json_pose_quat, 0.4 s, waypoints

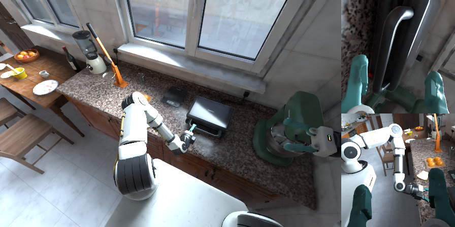R 346 -192 539, -6 99 -12, 99 7 10, 72. L 459 107 142, 89 -9 -44, 44 0 90, 72. Camera 9 32 903, 54 27 -80, 45 -89 0
{"right": {"position": [0.346, -0.192, 0.539], "rotation": [0.461, -0.486, -0.570, -0.476], "gripper": 0.072}, "left": {"position": [0.459, 0.107, 0.142], "rotation": [0.400, 0.616, 0.583, 0.347], "gripper": 0.072}}

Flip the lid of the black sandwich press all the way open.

{"right": {"position": [0.347, -0.192, 0.539], "rotation": [0.460, -0.486, -0.571, -0.476]}, "left": {"position": [0.491, 0.112, 0.104], "gripper": 0.047}}
